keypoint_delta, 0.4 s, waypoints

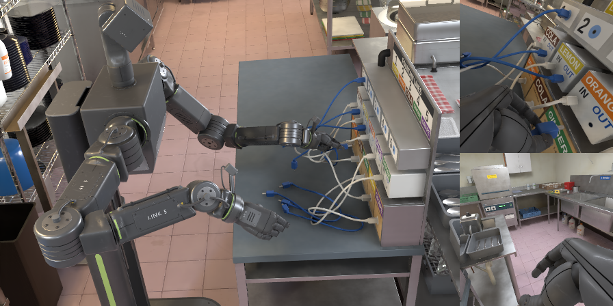R 39 817 936, 47 71 53, 75 0 -67, 15, tips 12 20 105, 13 59 106, 5 36 62, -8 33 55, -18 32 50. L 273 983 1469, 85 48 -20, -8 -26 -96, 4, tips 16 -27 104, 13 -50 105, 6 -38 52, -9 -36 47, -18 -36 42. Base. Camera 1178, -5 55 83, 100 9 0

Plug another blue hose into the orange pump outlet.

R500500500503500497497500503t500500500i500500500m500500501l500500500 L550501492505497510502496501t501473488i506528486r500501500l500500500 B500500500
